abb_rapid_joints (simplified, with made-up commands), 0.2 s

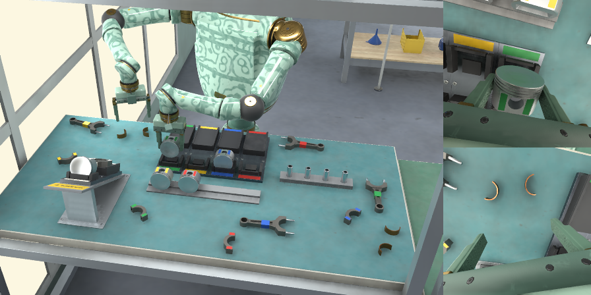R joints 89 43 -102 106 109 -91 38, 439 -198 130, -1 0 -100, -80 60 1, 110. L joints 64 11 -75 84 97 -115 136, 452 13 86, 0 0 -100, 49 -87 0, 71. Torso joints 400. Base. Camera 1541 1127 1152, -64 -51 -57, -63 78 1
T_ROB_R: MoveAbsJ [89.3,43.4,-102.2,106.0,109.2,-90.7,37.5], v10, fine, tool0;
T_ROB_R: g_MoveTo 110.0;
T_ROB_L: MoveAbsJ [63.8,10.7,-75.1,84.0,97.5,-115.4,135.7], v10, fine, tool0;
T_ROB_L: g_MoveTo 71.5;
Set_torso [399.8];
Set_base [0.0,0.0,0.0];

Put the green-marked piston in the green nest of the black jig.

T_ROB_R: MoveAbsJ [89.3,43.5,-102.2,106.0,109.2,-90.7,37.5], v10, fine, tool0;
T_ROB_L: MoveAbsJ [63.7,10.6,-75.1,83.9,97.2,-115.2,135.5], v20, fine, tool0;
T_ROB_L: g_MoveTo 55.4;
